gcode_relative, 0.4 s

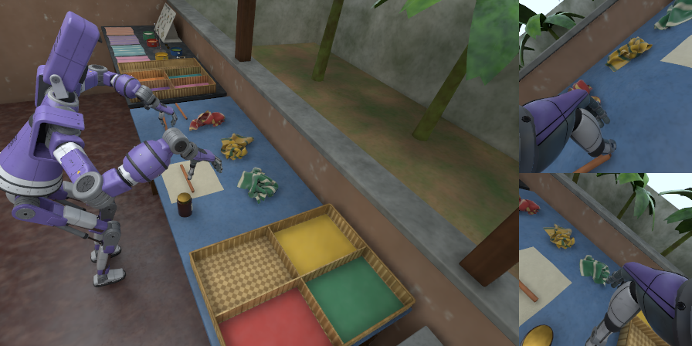R 519 -441 263, 0 0 -100, 98 17 0, 96, tips 15 -12 123, 21 106 124, 4 106 125, -13 107 122. L 528 222 77, 0 1 -100, -100 10 0, 31, tips 15 -24 124, 21 -70 126, 4 -70 125, -12 -71 122. Base. Camera 257 -1255 1025, 41 63 -66, 88 -45 11

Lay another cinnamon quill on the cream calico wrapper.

T2 G91 G1 X2.1 Y79.4 Z-6.6 A0.0 B0.0 C0.0 S31.2
